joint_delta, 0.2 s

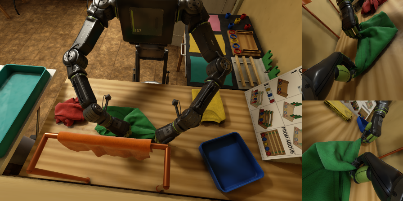R joints 66 24 -75 60 99 -60 -57, 567 -75 39, 0 0 -100, 16 99 0, 0, tips 17 46 120, 22 61 125, 4 60 125, -13 55 122, -27 58 110. L joints 64 30 -70 65 91 -57 -41, 589 126 54, -1 0 -100, -42 91 0, 0, tips 16 -46 122, 21 -60 126, 4 -53 124, -13 -50 122, -28 -52 110. Torso joints 438. Base. Camera 830 92 812, -51 -5 -86, -10 100 0

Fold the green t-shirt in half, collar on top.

R512517497548485503556500t501518491i498484494m500493497r500500500l500500500 Lt502478489i498519492m500505497r500500500l500500500 B500500500
